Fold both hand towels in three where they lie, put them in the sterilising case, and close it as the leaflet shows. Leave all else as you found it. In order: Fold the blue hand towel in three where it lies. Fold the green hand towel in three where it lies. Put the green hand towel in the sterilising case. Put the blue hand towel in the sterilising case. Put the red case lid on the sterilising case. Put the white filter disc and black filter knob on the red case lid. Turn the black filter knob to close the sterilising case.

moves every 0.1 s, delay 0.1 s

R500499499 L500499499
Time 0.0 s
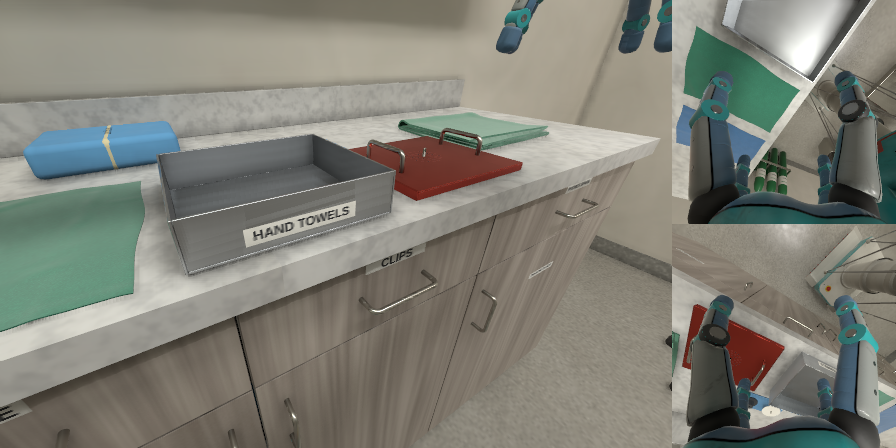C530 R552497331500600499404500471126t500427623i572500623m500572623r428500623e612474304 L447486311500600500596500527126t500573623i573500623m500427623r427500623e393450265 E484530

E509499
L500498499 E531497
E562493
E595489
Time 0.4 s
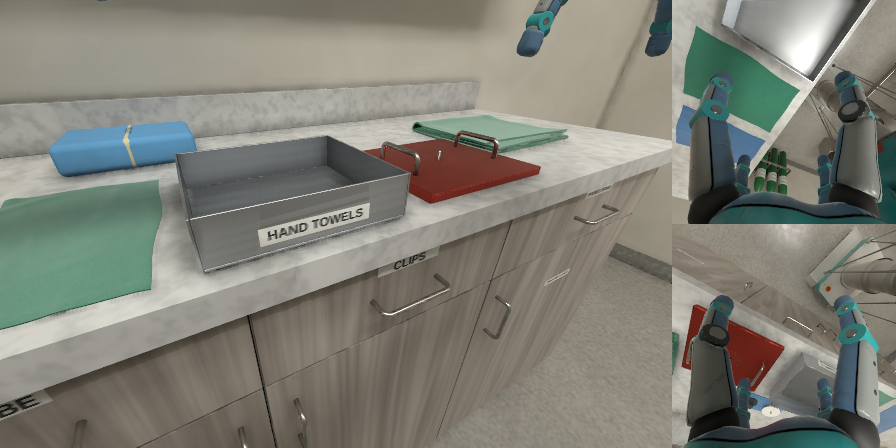C529 R563497324500600499402500482126t500427623i572500623m500572623r428500623e620475291 L456486316500600500599500516126t500573623i573500623m500427623r427500623e398451277 E491529

E622486
E639485
E643484
E635485
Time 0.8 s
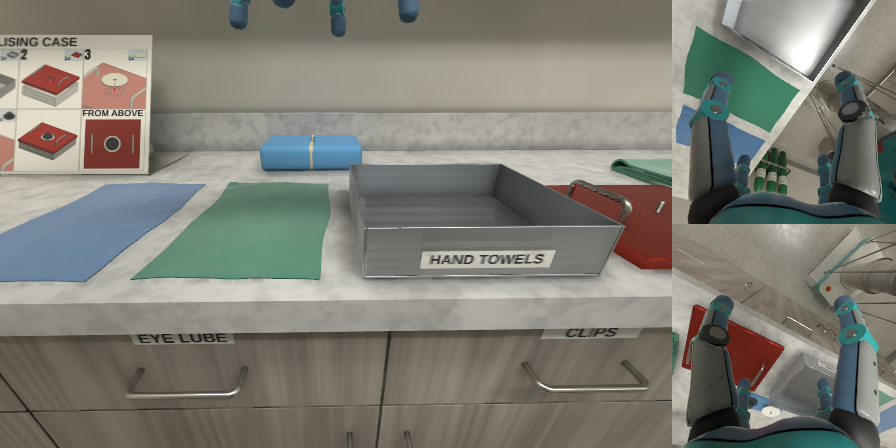C526 R604499274499600499407500538126t500427623i572500623m500572623r428500623e634476216 L510488325500600500592500461126t500573623i573500623m500427623r427500623e439452323 E523526

E615487
E584491
E549495
hold
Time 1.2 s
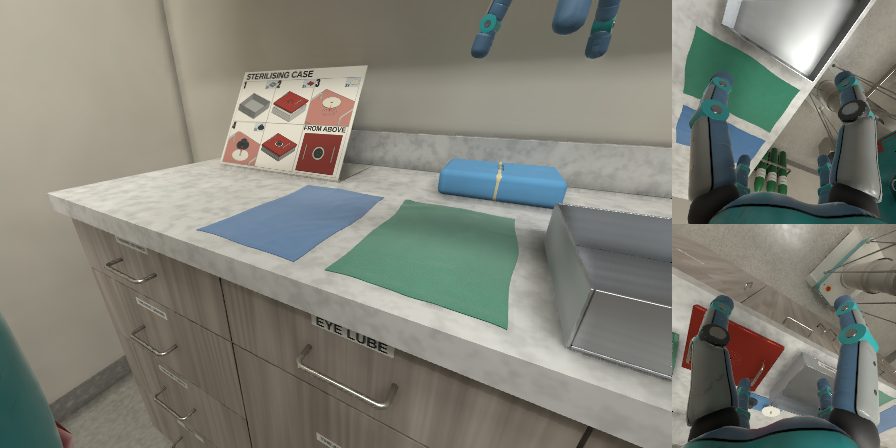C523 R613499227499600500431500572126t500427623i572500623m500572623r428500623e617477162 L548489311500600500568500427126t500573623i573500623m500427623r427500623e483453339 E547523

hold
hold
hold
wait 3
B500500503
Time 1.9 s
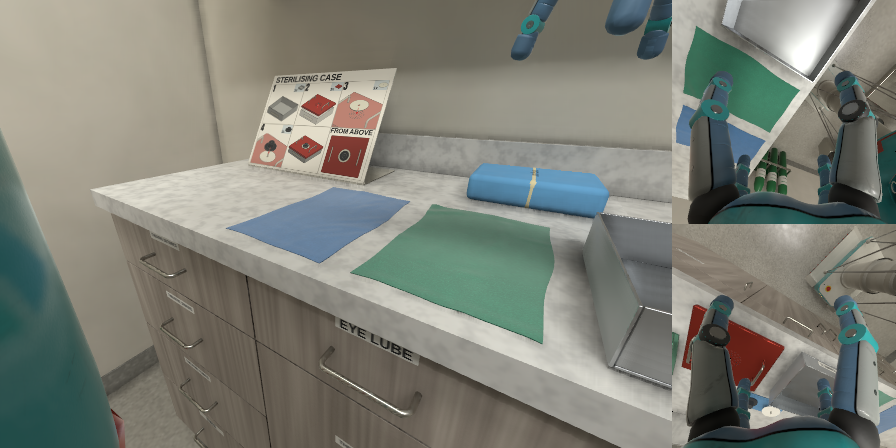C523 R613500224499600500433500574126t500427623i572500623m500572623r428500623e615477158 L550489310500600500566500425126t500573623i573500623m500427623r427500623e486453339 E549523

B500500509
B500500516
B500500522
B500501527
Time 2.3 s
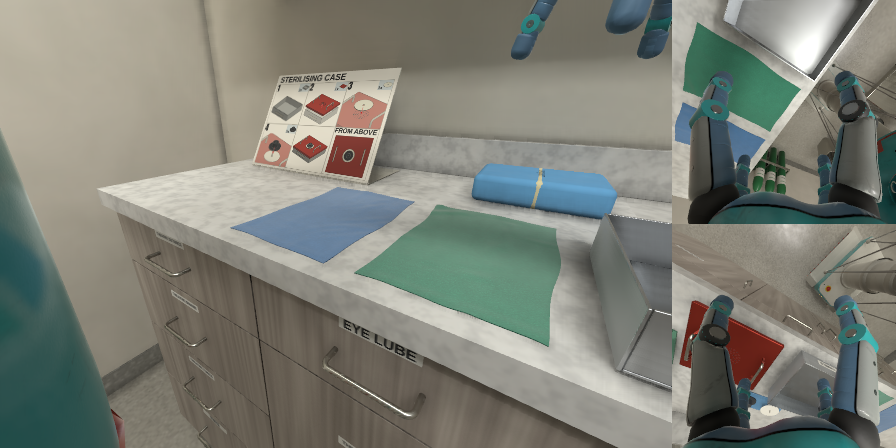C523 R613499224499600500433500574126t500427623i572500623m500572623r428500623e616477159 L550489310500600500566500425126t500573623i573500623m500427623r427500623e484453339 E549523

R499498500 B500502532
L499499500 B500503537
B500505542
B500506546
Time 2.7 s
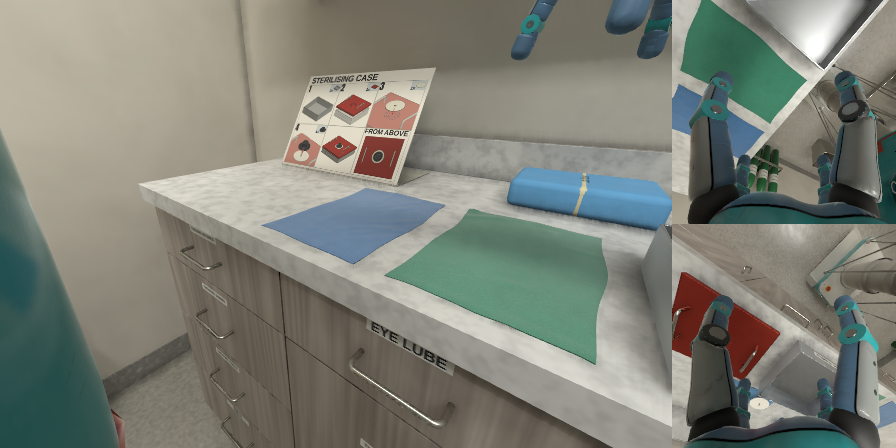C523 R613499224499600500433500574126t500427623i572500623m500572623r428500623e617477161 L550489310500600500566500425126t500573623i573500623m500427623r427500623e484453339 E549523

R500499500 B500508551
B500509554
L499498501 B500511558
B499513562
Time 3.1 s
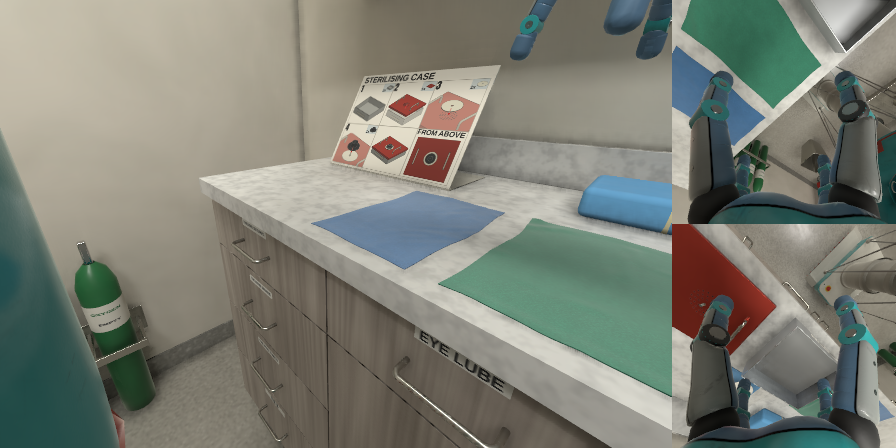C523 R613499224499600500433500574126t500427623i572500623m500572623r428500623e617477162 L550489310500600500566500425126t500573623i573500623m500427623r427500623e483453339 E549523

R499498501 B499516564
L499499499 B500518569
B500520572
B501522573
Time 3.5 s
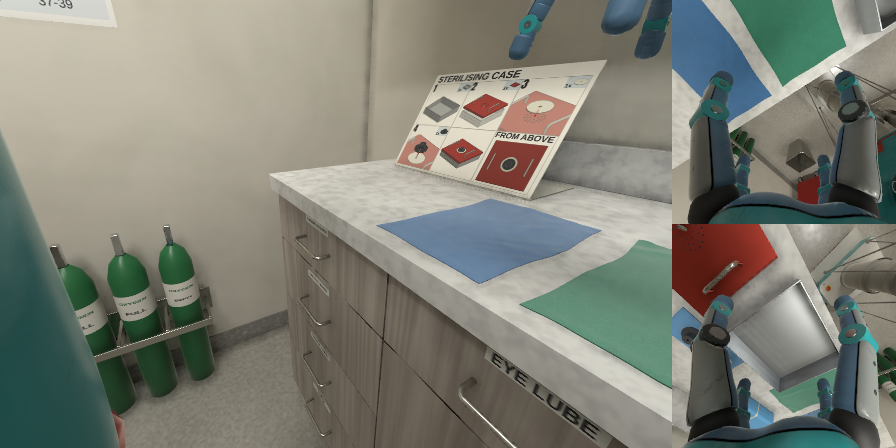C523 R613499224499600500433500574126t500427623i572500623m500572623r428500623e617477162 L550489310500600500566500425126t500573623i573500623m500427623r427500623e482453339 E549523

B502525577
B503528577
R500499501 B503530579
L499498500 B504533580
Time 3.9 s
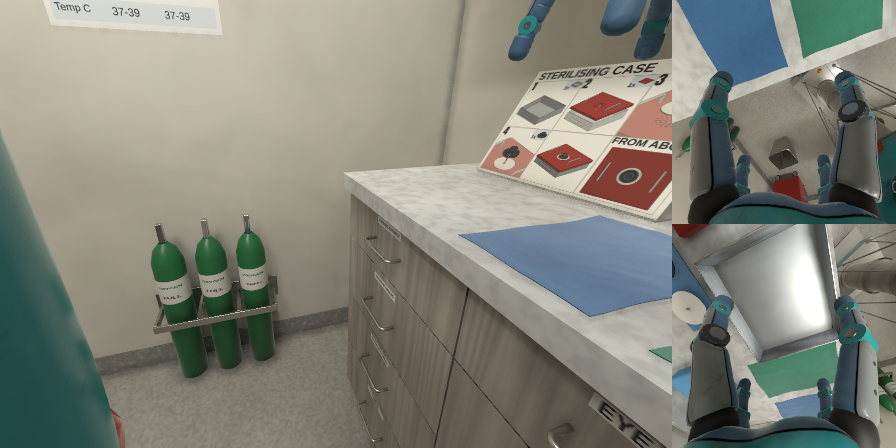C523 R613499224499600500433500574126t500427623i572500623m500572623r428500623e618477163 L550489310500600500566500425126t500573623i573500623m500427623r427500623e481453339 E549523

B505536576
B505538570
B505541563
B505544561
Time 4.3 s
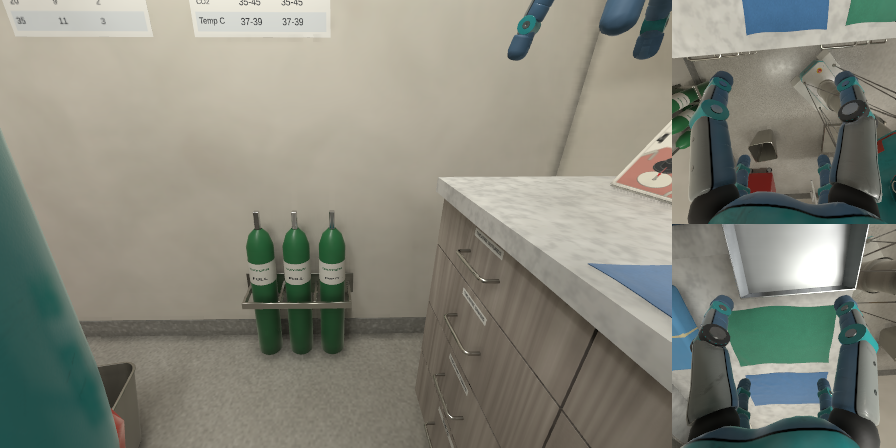C523 R613499224499600500433500574126t500427623i572500623m500572623r428500623e618477163 L550489310500600500566500425126t500573623i573500623m500427623r427500623e482453339 E549523

B504547559
L500499501 B504549559
B503552558
B503554555
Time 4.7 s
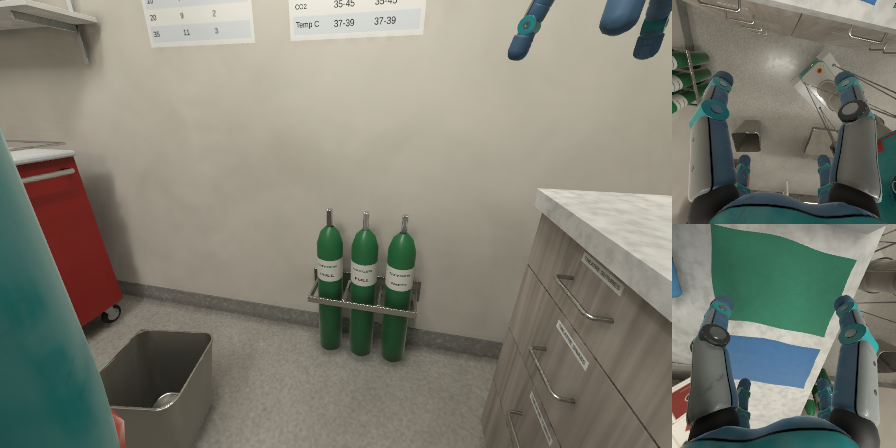C523 R613499224499600500433500574126t500427623i572500623m500572623r428500623e616477159 L550489310500600500566500425126t500573623i573500623m500427623r427500623e485453339 E549523

B503557552
B502560550
B501562547
R499498499 B501565543
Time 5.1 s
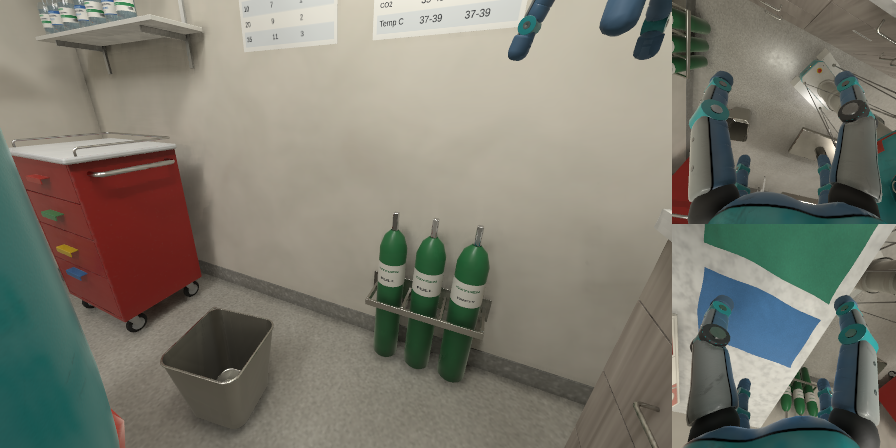C523 R613499224499600500433500574126t500427623i572500623m500572623r428500623e617477163 L550489310500600500566500425126t500573623i573500623m500427623r427500623e483453339 E549523

B501567538
B500569534
B500571531
B499574526
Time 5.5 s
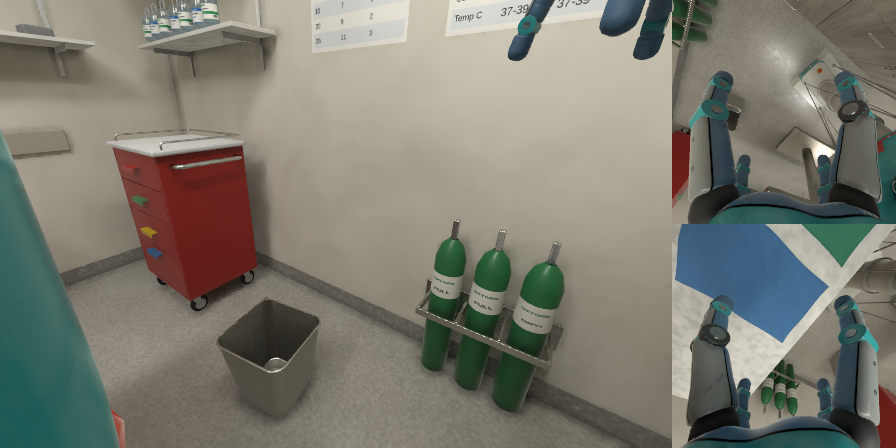C523 R613499224499600500433500574126t500427623i572500623m500572623r428500623e617477162 L550489310500600500566500425126t500573623i573500623m500427623r427500623e483453340 E549523

B499575521
R499499499 B499577515
R499499499 B498579510
B497580506
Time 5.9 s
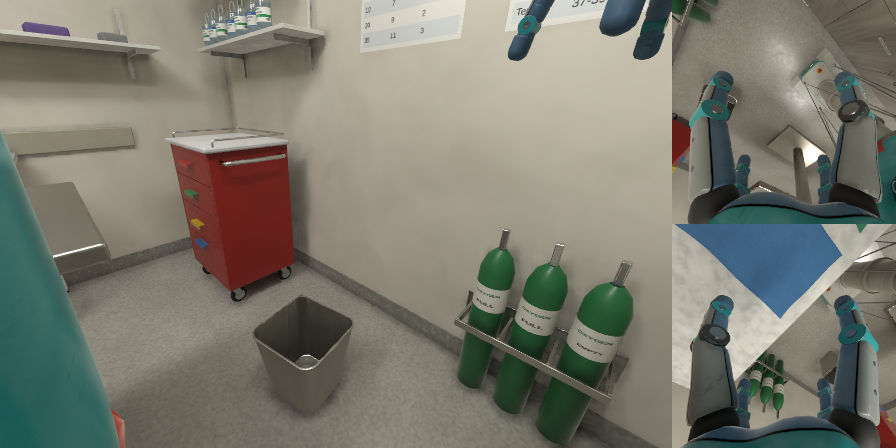C523 R613500224499600500433500574126t500427623i572500623m500572623r428500623e616477160 L550489310500600500566500425126t500573623i573500623m500427623r427500623e484453339 E549523

B496581500
B496582498
B494581516
hold
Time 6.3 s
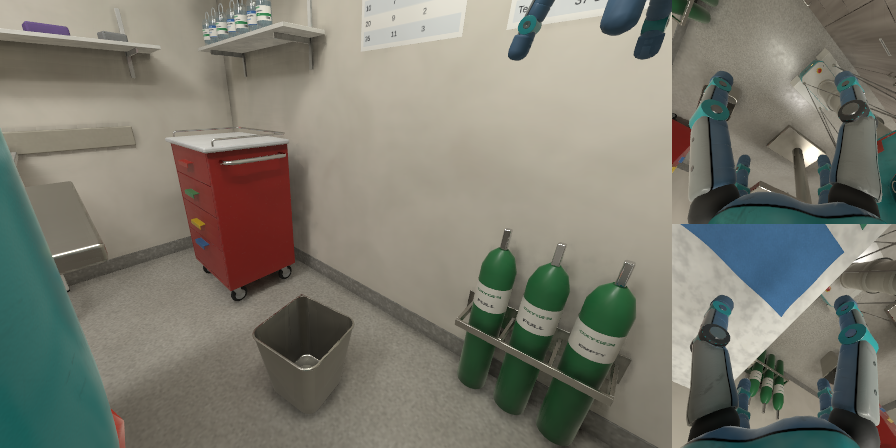C523 R613499224499600500433500574126t500427623i572500623m500572623r428500623e615477159 L550489310500600500566500425126t500573623i573500623m500427623r427500623e485453340 E549523

B502579529
B516580512
B530579485
B540578478
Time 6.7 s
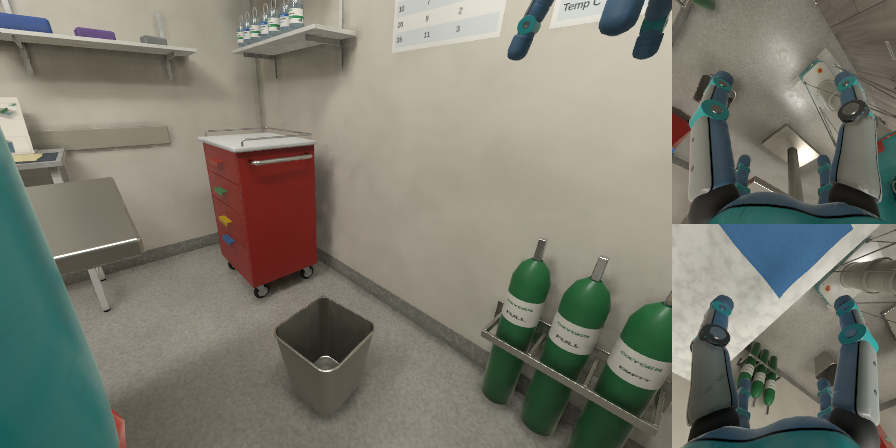C523 R613499224499600500433500574126t500427623i572500623m500572623r428500623e616477159 L550489310500600500566500425126t500573623i573500623m500427623r427500623e485453339 E549523

R501499498 L501498498 B548577478
B555576477
R500498500 B560575477
B563574477
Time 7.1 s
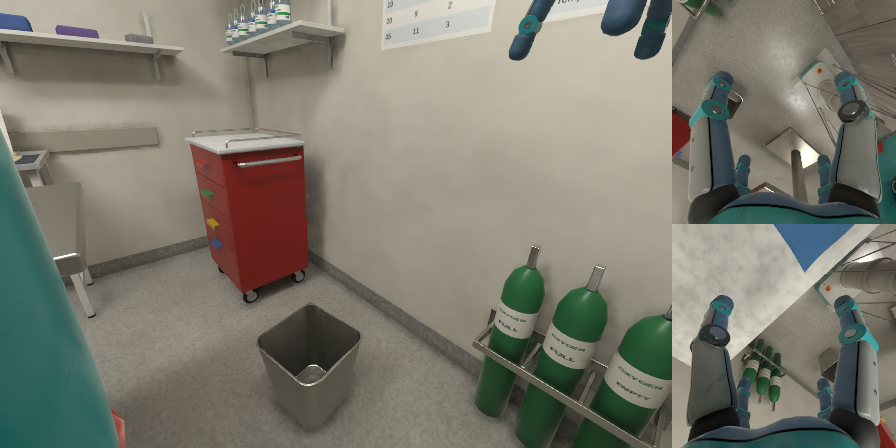C523 R613499224499600500433500574126t500427623i572500623m500572623r428500623e618477161 L550489310500600500566500425126t500573623i573500623m500427623r427500623e488453342 E549523

B562573477
B558572477
B551571477
R498498498 B542570477
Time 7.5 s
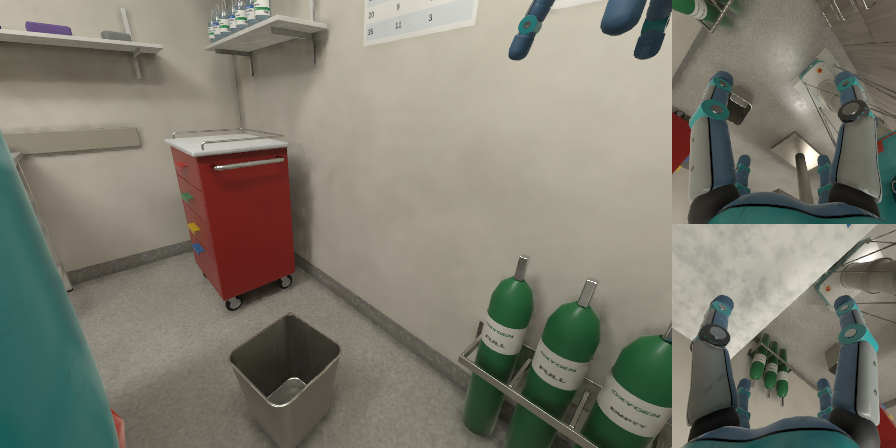C523 R613499224499600500433500574126t500427623i572500623m500572623r428500623e617477160 L550489310500600500566500425126t500573623i573500623m500427623r427500623e487453340 E549523

B530570476
B517570476
B508570474
B504570469
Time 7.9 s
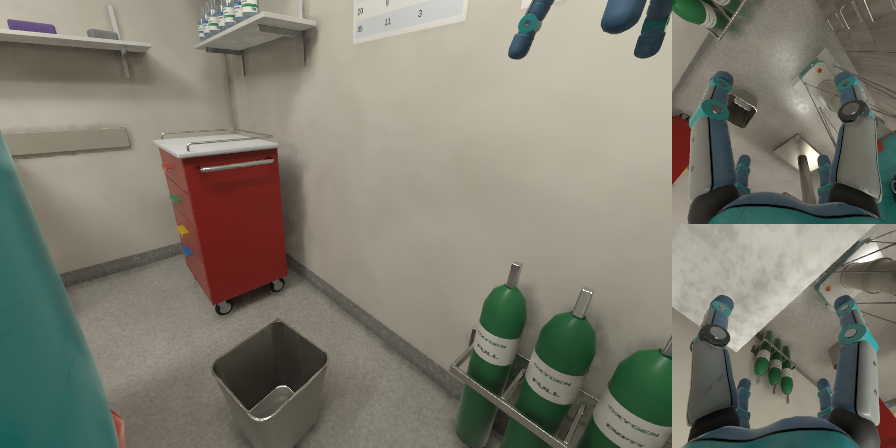C523 R613499224499600500433500574126t500427623i572500623m500572623r428500623e614477157 L550489310500600500566500425126t500573623i573500623m500427623r427500623e486453339 E549523

L500499498 B503569469
B501567487
B502566487
B504566471
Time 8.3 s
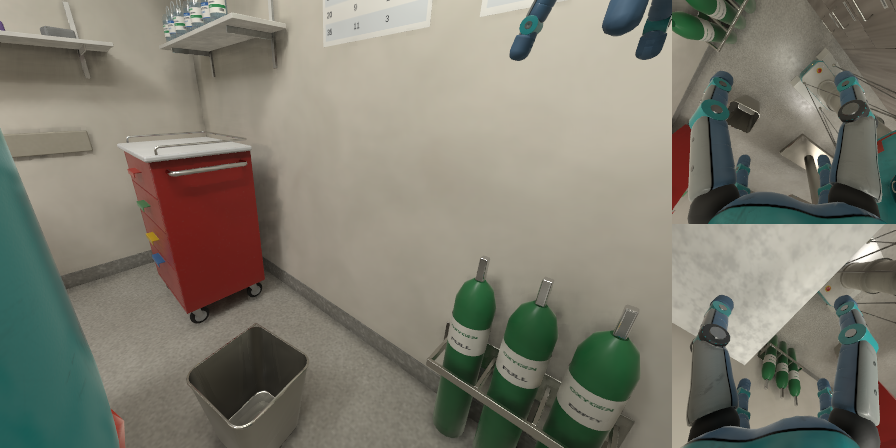C523 R613500224499600500433500574126t500427623i572500623m500572623r428500623e616477160 L550489310500600500566500425126t500573623i573500623m500427623r427500623e485453339 E549523

L500498498 B505566447
R500499496 B505565430
B503563428
R499498500 B502560432
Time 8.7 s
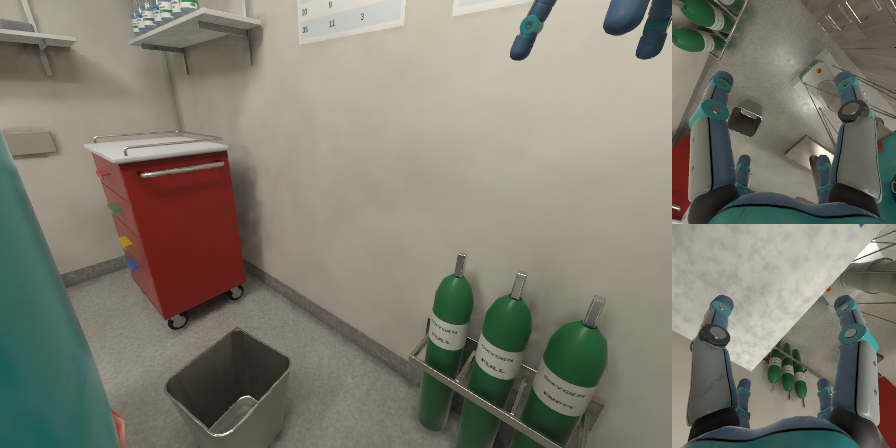C523 R613500224499600500433500574126t500427623i572500623m500572623r428500623e614477156 L550489310500600500566500425126t500573623i573500623m500427623r427500623e489453340 E549523

L500499500 B502558432
R500499500 B502556420
B502555406
L501497496 B501550414
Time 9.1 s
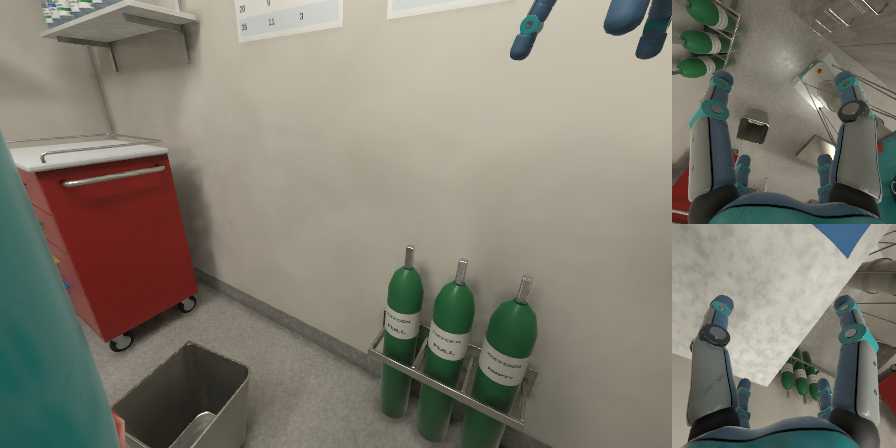C523 R613499223499600500433500574126t500427623i572500623m500572623r428500623e615477158 L550489310500600500566500425126t500573623i573500623m500427623r427500623e486453339 E549523

B502546424
B503543419
L500500501 B504542402
R501499496500501500500 B504539398
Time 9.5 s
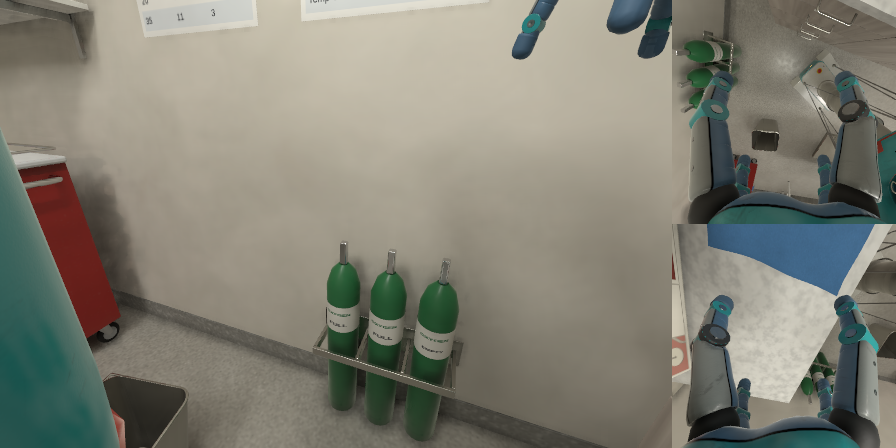C523 R613499224499600499433500574126t500427623i572500623m500572623r428500623e613477152 L550489310500600500566500425126t500573623i573500623m500427623r427500623e491453339 E549523

B504534411
B506530413
B507528404
R502499499 L502499499500501500500 B508526395
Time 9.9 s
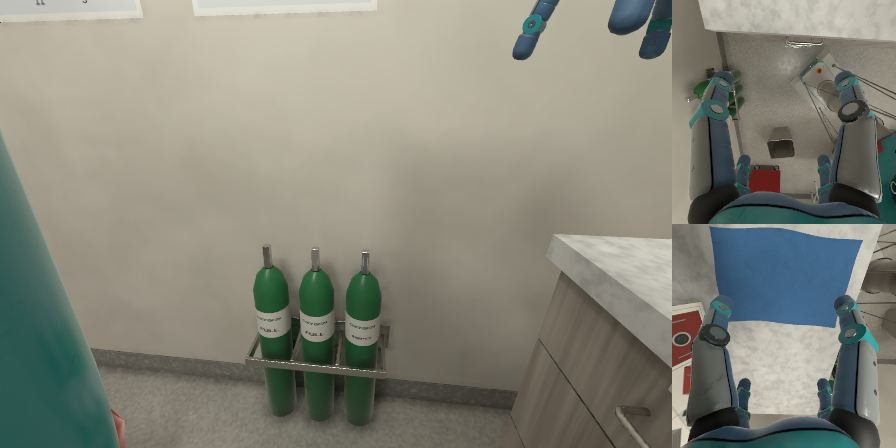C523 R613500223499600499433500574126t500427623i572500623m500572623r428500623e615477157 L550489310500600500566500425126t500573623i573500623m500427623r427500623e486453338 E549523

B508522401
B508518408
B509515409
B510513410
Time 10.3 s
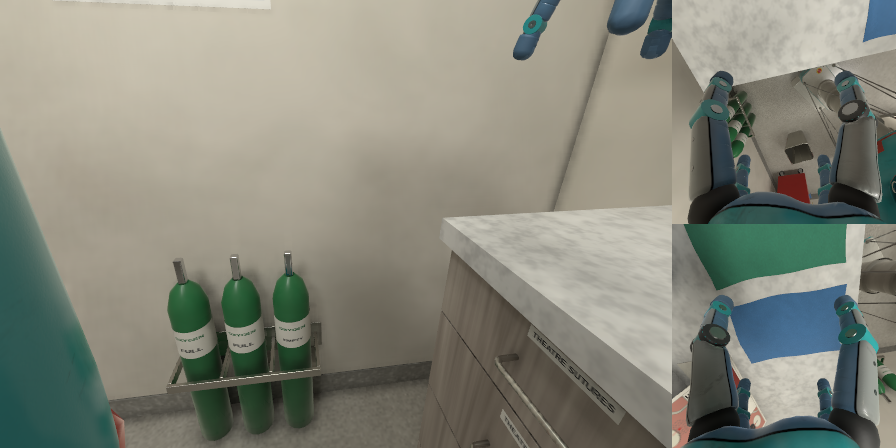C523 R613499223499600500433500574126t500427623i572500623m500572623r428500623e614477154 L550489310500600500566500425126t500573623i573500623m500427623r427500623e490453339 E549523

R501499499 B510510415
B510507421
B511505428
B511502432
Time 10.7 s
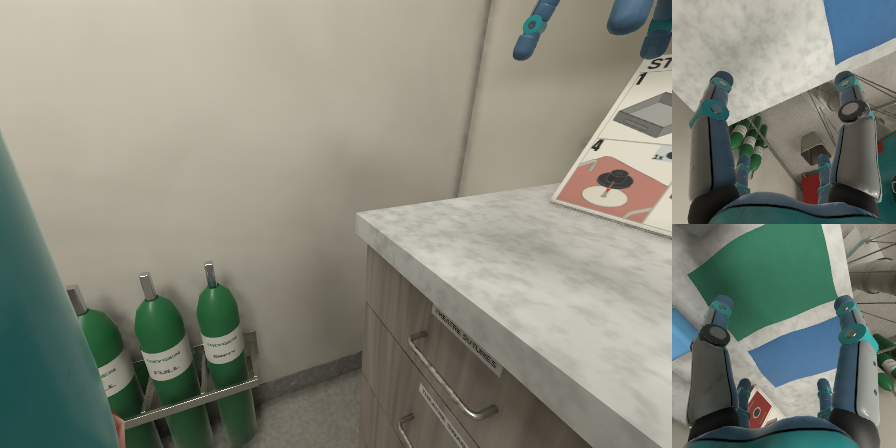C523 R613499223499600500433500575126t500427623i572500623m500572623r428500623e615477156 L550489310500600500566500425126t500573623i573500623m500427623r427500623e489453340 E549523

B510500435
B509498442
B508496452
B507494459
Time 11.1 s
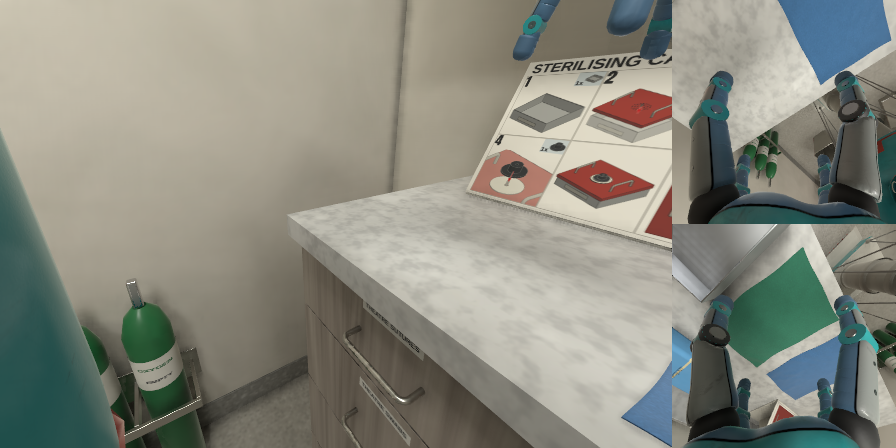C523 R613499223499600500433500575126t500427623i572500623m500572623r428500623e615477156 L550489310500600500566500425126t500573623i573500623m500427623r427500623e488453339 E549523

L500499500500499500500 B506492466
R500499500 B505491474
L499498500 B504490482
R499498500500499500500 B502489489
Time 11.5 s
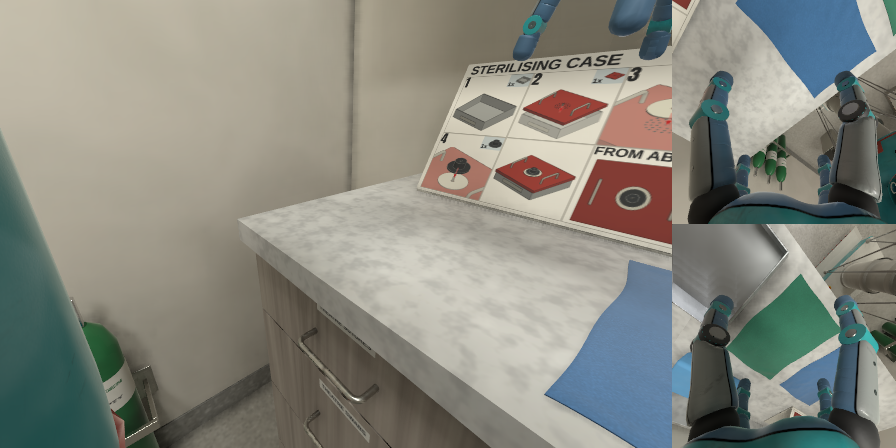C523 R613500223499600500433500574126t500427623i572500623m500572623r428500623e615477158 L550489310500600500566500425126t500573623i573500623m500427623r427500623e486453339 E549523

R498497500 L497497499 B501488493
hold
hold
hold
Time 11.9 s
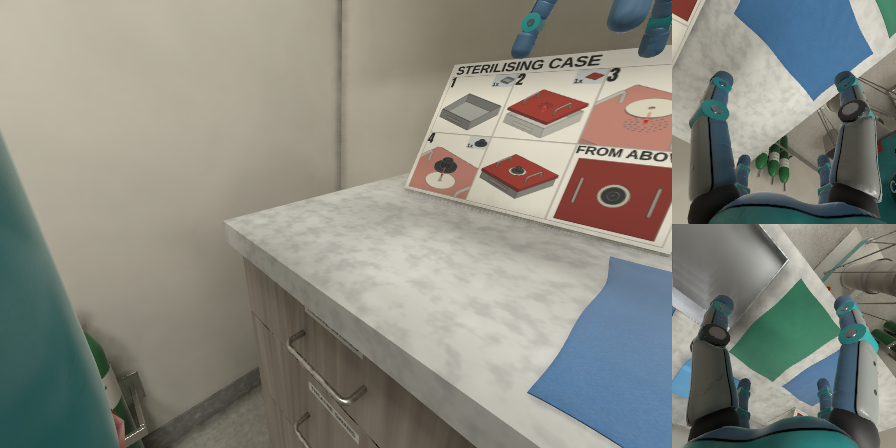C523 R613499224499600500433500574126t500427623i572500623m500572623r428500623e615477158 L550488310500600500566500425126t500573623i573500623m500427623r427500623e486453339 E549523

B500500500
E489503
E464512
E430523
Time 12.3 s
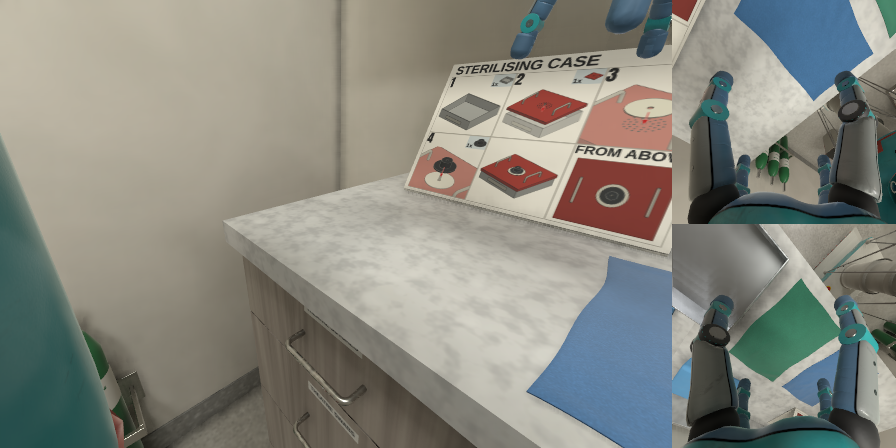C524 R613499229499600500429500571126t500427623i572500623m500572623r428500623e619477164 L546488312500600500570500428126t500573623i573500623m500427623r427500623e480453338 E546524

E399533
E378540
E373542
E384539
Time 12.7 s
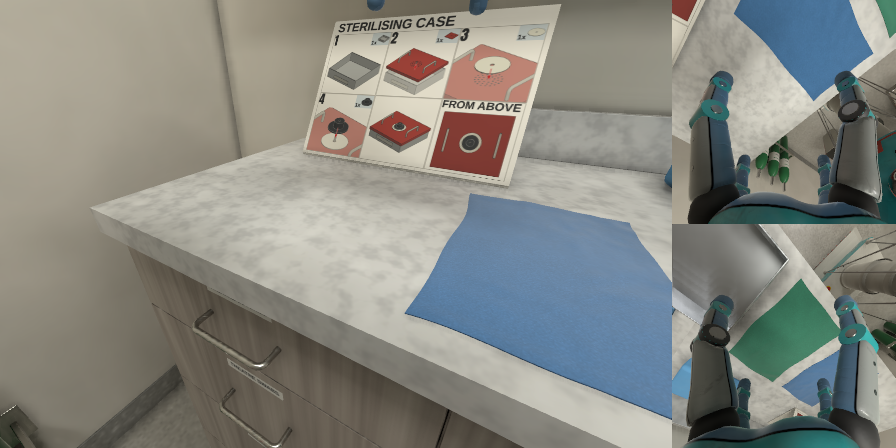C533 R600496283499600499405500530126t500427623i572500623m500572623r428500623e635473228 L502485326500600500595500469126t500573623i573500623m500427623r427500623e432449319 E519533

E409530
E445518
hold
hold
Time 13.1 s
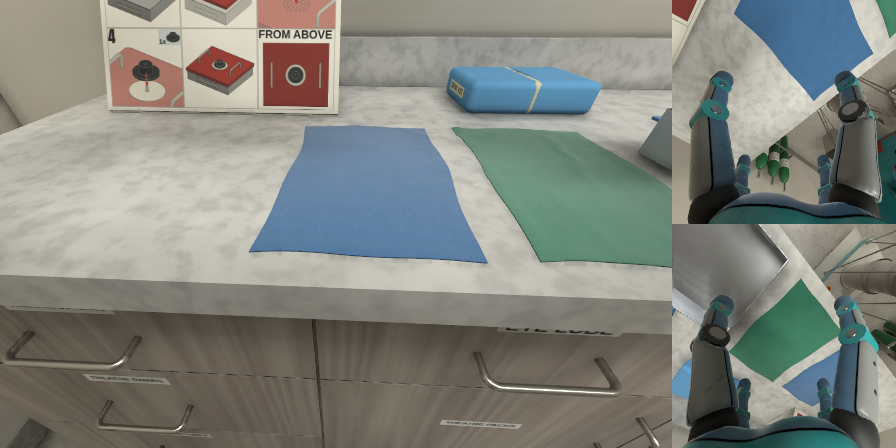C539 R579494312500600499400500500126t500427623i572500623m500572623r428500623e629471269 L473483323500600500600500498126t500573623i573500623m500427623r427500623e408447295 E501539

hold
hold
hold
hold
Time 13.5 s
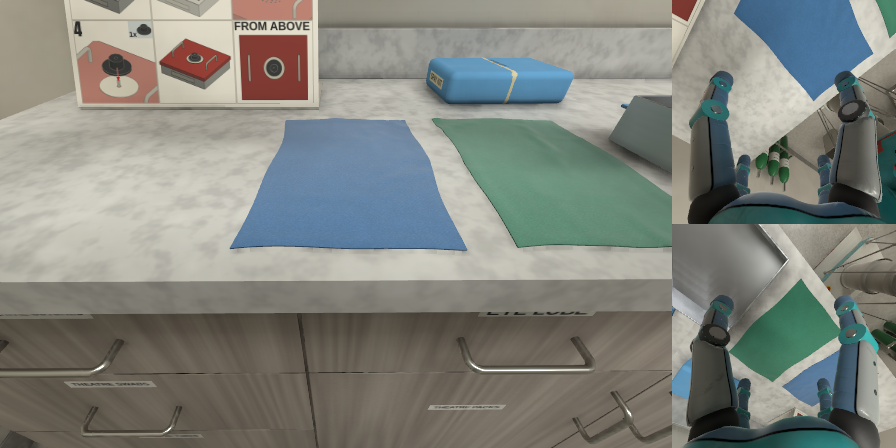C539 R578494313500600499400500498126t500427623i572500623m500572623r428500623e628471272 L471483323500600500600500500126t500573623i573500623m500427623r427500623e407447294 E500539

hold
Li504500498r496500498
Li511500494r489500494
Li516500491r484500491
